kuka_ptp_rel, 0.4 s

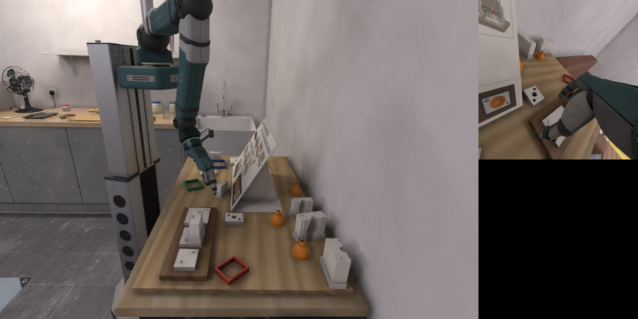R joints 40 74 129 -61 15, 351 -212 130, 14 9 -99, 62 -79 1, 53, tips 15 0 125, 15 93 125, 6 44 74. Torso joints 980. Base. Camera 626 -952 528, -21 91 -36, 97 24 2

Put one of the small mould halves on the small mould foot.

PTP_REL {A1 -10.13, A2 4.38, A3 2.40, A4 -6.29, A5 -6.42}
GRIP(53.6)
